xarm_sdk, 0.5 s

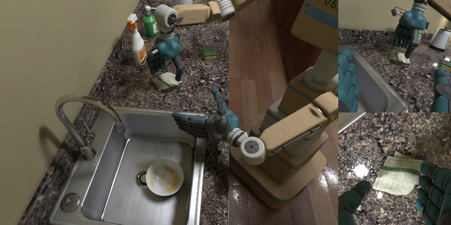R 540 -457 958, 7 1 -100, 22 -97 1, 97, tips 0 -63 181, 43 60 184, 14 60 184, -14 60 184, -43 60 184. L 595 -168 989, -1 -99 -11, -97 -2 23, 156, tips 0 97 180, 43 -93 183, 14 -93 183, -14 -93 183, -43 -93 183. Camera 974 258 1650, -32 -56 -77, -81 58 -8
right.set_servo_cartesian([539.9, -456.7, 957.9, 179.4, -4.0, 12.9])
right.set_gripper_position(527)
right.move_thumb(0.0, -62.6, 180.7)
right.move_index(42.7, 60.3, 183.8)
right.move_middle(14.2, 60.3, 183.8)
right.move_ring(-14.2, 60.3, 183.8)
right.move_little(-42.7, 60.3, 183.8)
left.set_servo_cartesian([594.7, -168.3, 989.0, 115.6, -75.5, -25.1])
left.set_gripper_position(850)
left.move_thumb(0.0, 96.6, 180.2)
left.move_index(42.7, -93.4, 183.4)
left.move_middle(14.2, -93.4, 183.4)
left.move_ring(-14.2, -93.4, 183.4)
left.move_little(-42.7, -93.4, 183.4)

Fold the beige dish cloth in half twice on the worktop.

right.set_servo_cartesian([544.9, -454.3, 958.9, 180.7, -3.7, -8.5])
right.set_gripper_position(508)
right.move_thumb(0.0, -60.8, 180.7)
right.move_index(42.7, 58.7, 183.8)
right.move_middle(14.2, 58.7, 183.8)
right.move_ring(-14.2, 58.7, 183.8)
right.move_little(-42.7, 58.7, 183.8)
left.set_servo_cartesian([595.0, -168.2, 988.7, 115.6, -75.5, -25.1])
